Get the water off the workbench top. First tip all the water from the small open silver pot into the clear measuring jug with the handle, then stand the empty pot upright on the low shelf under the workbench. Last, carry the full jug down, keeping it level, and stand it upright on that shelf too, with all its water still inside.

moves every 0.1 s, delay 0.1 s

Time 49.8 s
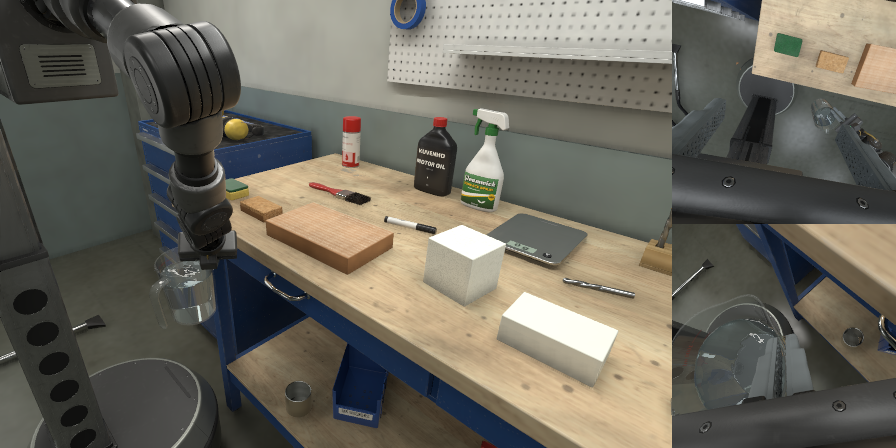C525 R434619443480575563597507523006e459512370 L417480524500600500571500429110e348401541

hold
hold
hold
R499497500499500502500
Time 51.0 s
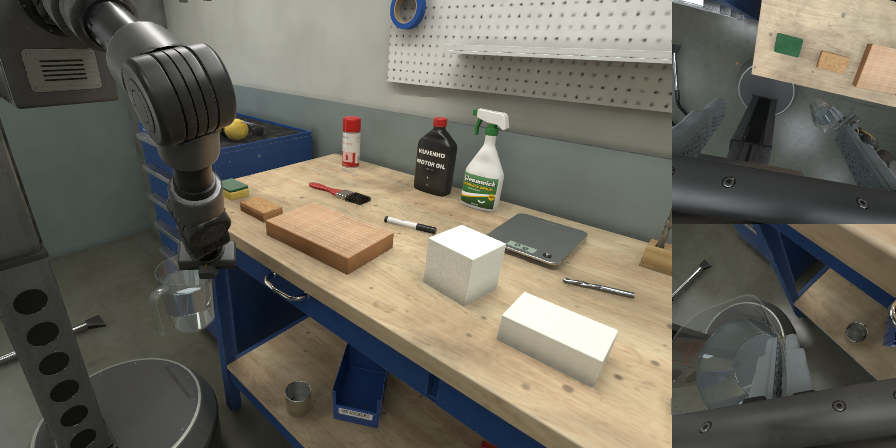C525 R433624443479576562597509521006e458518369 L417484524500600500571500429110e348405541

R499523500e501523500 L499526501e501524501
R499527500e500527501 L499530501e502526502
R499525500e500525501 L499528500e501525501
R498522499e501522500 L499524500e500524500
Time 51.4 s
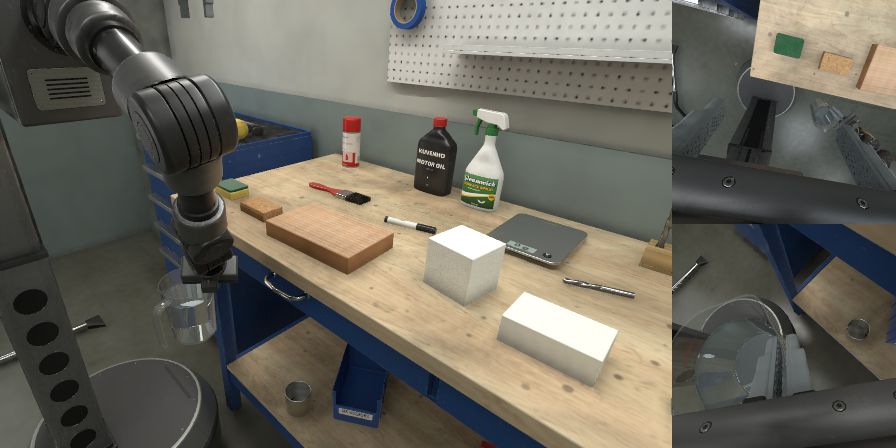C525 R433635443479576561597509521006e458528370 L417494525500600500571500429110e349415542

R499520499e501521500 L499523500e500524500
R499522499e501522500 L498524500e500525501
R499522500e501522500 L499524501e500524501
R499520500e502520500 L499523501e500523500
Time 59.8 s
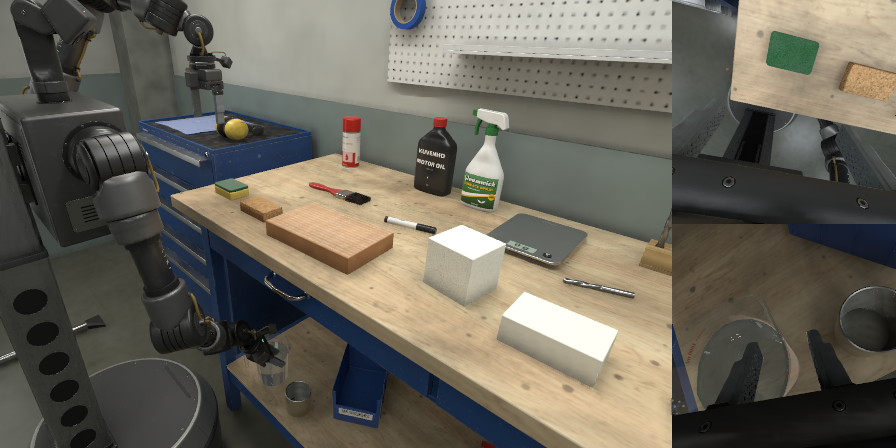C525 R459741499554577536547508412046e417648423 L417553525500600500571500429110e348474541

R484480488
R481482486
R476486479
R472490473
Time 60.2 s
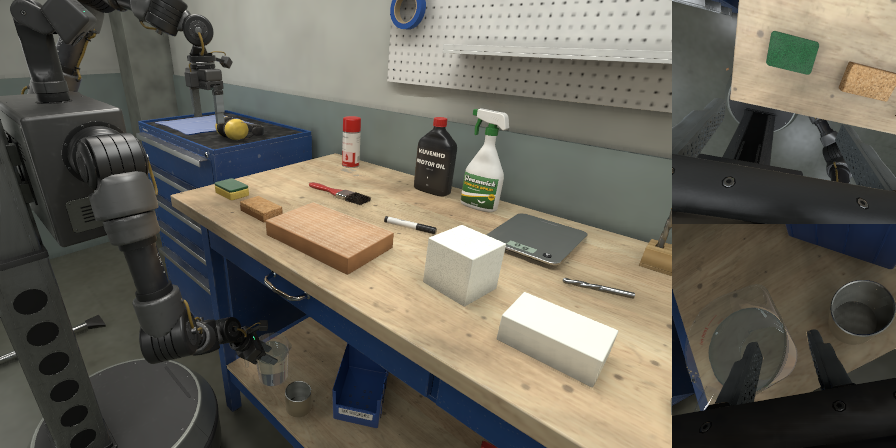C525 R453734494554576536547508412046e414647413 L417553525500600500571500429110e348474541

R470494470e488494473
R473495473
R480497481
R487498488
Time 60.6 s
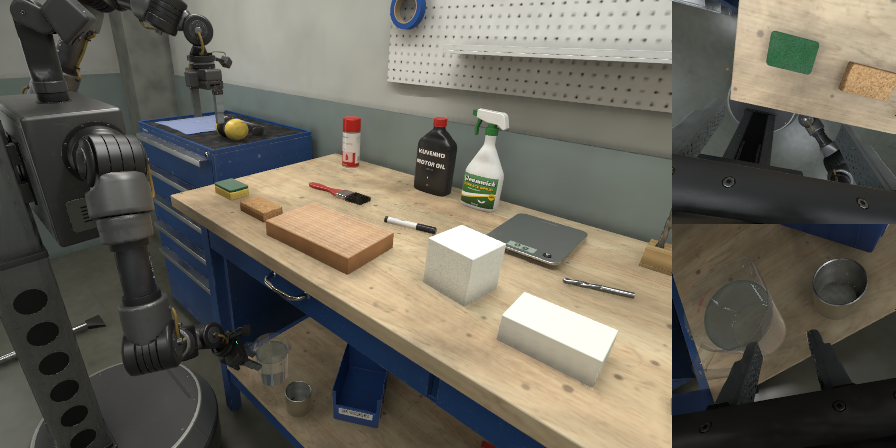C525 R443732484554576536547508412046e411645406 L417553525500600500571500429110e348473541

R494499494
hold
R500500500
hold
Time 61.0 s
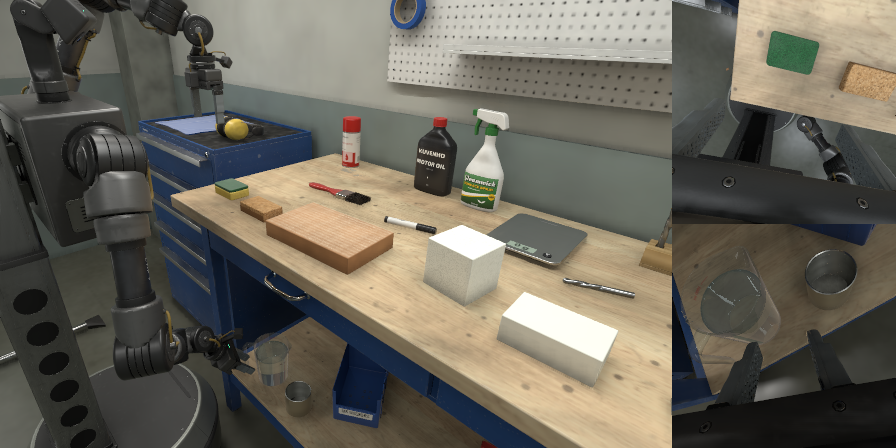C525 R440731481554576536547508412046e409645403 L417553525500600500571500429110e348473541

hold
hold
hold
hold
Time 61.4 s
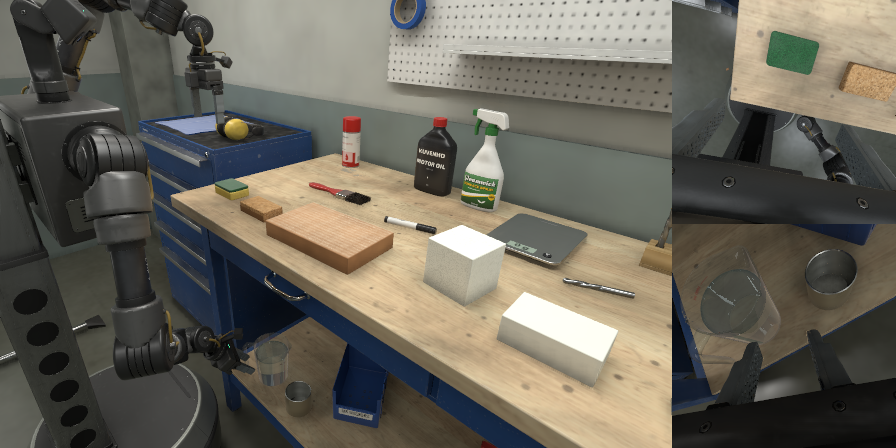C525 R440731481554576536547508412046e409645403 L417553525500600500571500429110e348473541

hold
hold
hold
hold
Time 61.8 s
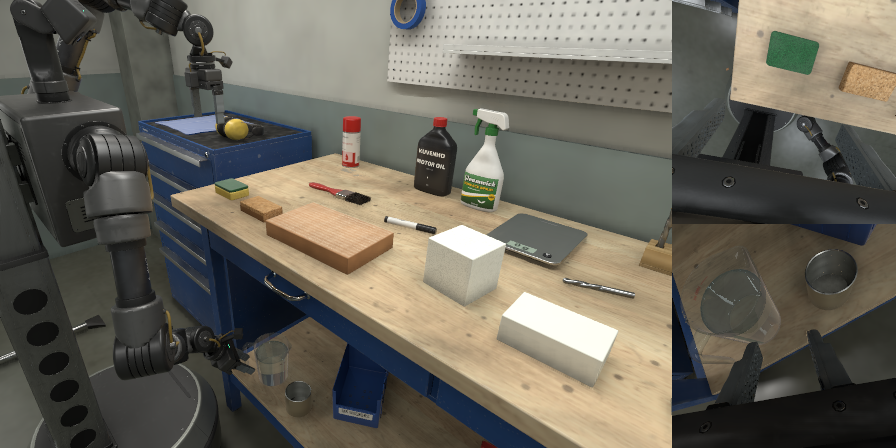C525 R440731481554576536547508412046e409645403 L417553525500600500571500429110e348473541

hold
hold
hold
hold
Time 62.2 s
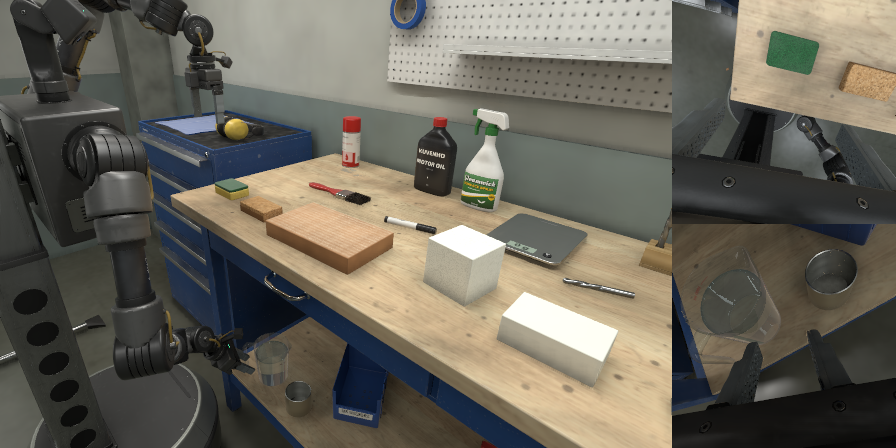C525 R440731481554576536547508412046e409645403 L417553525500600500571500429110e348473541

hold
hold
hold
hold
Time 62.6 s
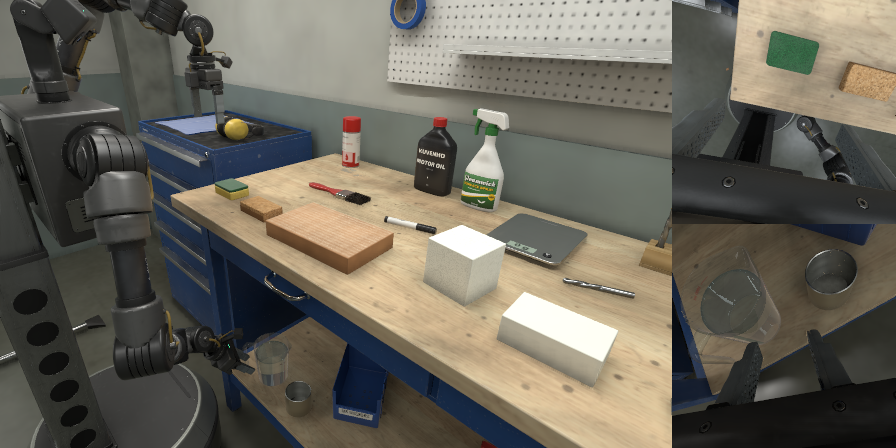C525 R440731481554576536547508412046e409645403 L417553525500600500571500429110e348473541

done
